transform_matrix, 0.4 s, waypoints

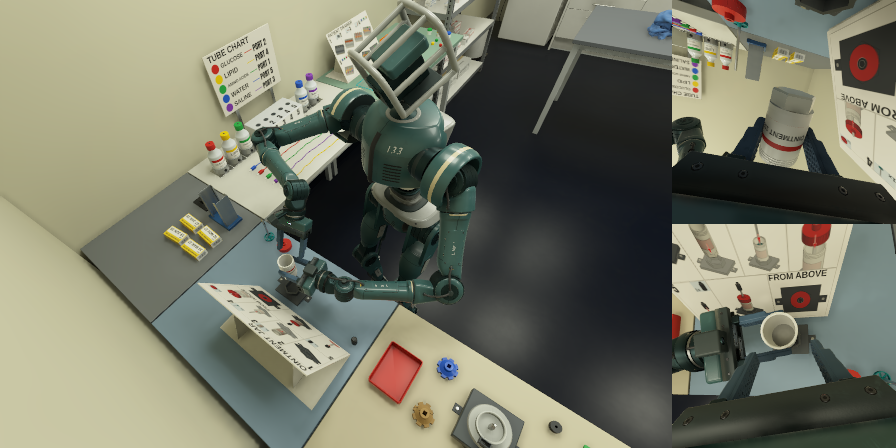R 478 -30 210, 44 20 -88, 41 -91 0, 72. L 511 -13 169, 41 -91 -4, 91 41 0, 51. Base. Camera 664 555 1060, -33 -53 -78, -78 62 -8
right matrix: 0.800 0.412 0.436 0.478 0.362 -0.911 0.196 -0.030 0.478 0.001 -0.878 0.210; gripper: 0.072
left matrix: -0.014 0.912 0.409 0.511 0.032 0.409 -0.912 -0.013 -0.999 0.001 -0.035 0.169; gripper: 0.051
base: 0.000 0.000 0.000

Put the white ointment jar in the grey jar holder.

right matrix: 0.809 0.412 0.420 0.505 0.367 -0.911 0.186 -0.018 0.459 0.004 -0.888 0.190
left matrix: -0.013 0.913 0.409 0.511 0.032 0.409 -0.912 -0.013 -0.999 0.001 -0.035 0.169; gripper: 0.041
